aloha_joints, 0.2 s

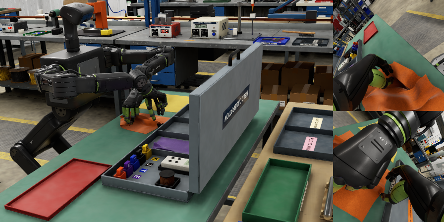R joints 101 39 -102 101 -68 45 142, 474 -43 54, 17 4 -98, 0 100 4, 45, tips 15 17 125, 24 76 125, 6 77 126, -10 41 66, -22 39 60. L joints 90 24 -92 112 91 -50 -3, 355 -71 22, 0 -2 -100, 1 100 -2, 9, tips 15 -34 124, 24 -58 126, 6 -58 125, -10 -40 66, -21 -39 60. Torso joints 291. Base. Camera 1279 -1525 679, -43 84 -34, 90 44 -5
[1.568, 0.417, -1.609, 1.951, 1.589, -0.872, -0.058, 0.10, 0.015, -0.034, 0.124, 0.024, -0.058, 0.126, 0.006, -0.058, 0.125, -0.010, -0.040, 0.066, -0.021, -0.039, 0.060, 1.765, 0.672, -1.774, 1.768, -1.187, 0.792, 2.478, 0.47, 0.015, 0.017, 0.125, 0.024, 0.076, 0.125, 0.006, 0.077, 0.126, -0.010, 0.041, 0.066, -0.022, 0.039, 0.060, 0.291, 0.000, 0.000, 0.000]

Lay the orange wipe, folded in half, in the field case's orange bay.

[1.559, 0.418, -1.616, 1.954, 1.571, -0.864, -0.054, 0.04, 0.015, -0.036, 0.124, 0.024, -0.056, 0.125, 0.006, -0.056, 0.125, -0.010, -0.040, 0.067, -0.021, -0.039, 0.060, 1.765, 0.672, -1.774, 1.768, -1.186, 0.792, 2.478, 0.47, 0.015, 0.016, 0.125, 0.024, 0.077, 0.125, 0.006, 0.077, 0.126, -0.010, 0.041, 0.065, -0.021, 0.039, 0.059, 0.291, 0.000, 0.000, 0.000]
